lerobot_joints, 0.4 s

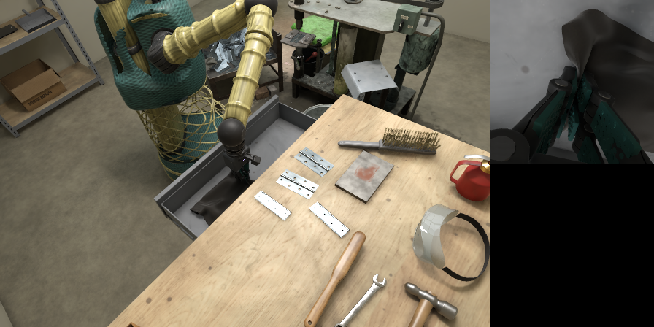R joints 119 14 -79 105 -114 68 -67, 372 -810 782, 1 1 -100, -71 -70 -1, 4. Torso joints 408. Camera 469 -1481 1673, -7 63 -77, 99 -4 -13
{"j1.pos": 118.6, "j2.pos": 14.3, "j3.pos": -79.5, "j4.pos": 105.4, "j5.pos": -113.9, "j6.pos": 67.8, "j7.pos": -66.9, "grip.pos": 4, "t1.pos": 408.2}

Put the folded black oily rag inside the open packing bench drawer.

{"j1.pos": 118.6, "j2.pos": 12.6, "j3.pos": -79.3, "j4.pos": 106.1, "j5.pos": -113.9, "j6.pos": 68.0, "j7.pos": -65.9, "grip.pos": 6, "t1.pos": 408.2}
